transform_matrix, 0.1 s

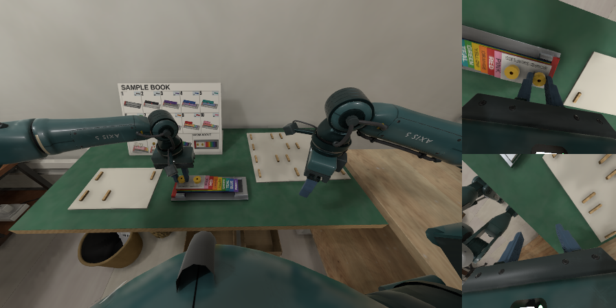R 327 -253 1027, 0 0 -100, 80 -60 0, 66. L 458 102 949, 0 0 -100, 11 99 0, 24. Base. Camera 111 -13 1365, 72 -11 -68, -16 -99 0
right matrix: 0.597 0.802 -0.002 0.327 0.802 -0.597 0.002 -0.253 0.001 -0.002 -1.000 1.027; gripper: 0.066
left matrix: -0.994 0.105 0.001 0.458 0.105 0.994 0.000 0.102 -0.001 0.000 -1.000 0.949; gripper: 0.024
base: 0.000 0.000 0.000

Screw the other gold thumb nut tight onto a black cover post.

right matrix: 0.597 0.802 -0.001 0.327 0.802 -0.597 0.002 -0.253 0.001 -0.002 -1.000 1.027
left matrix: -0.859 0.511 0.000 0.458 0.511 0.859 0.000 0.102 0.000 0.000 -1.000 0.949; gripper: 0.000
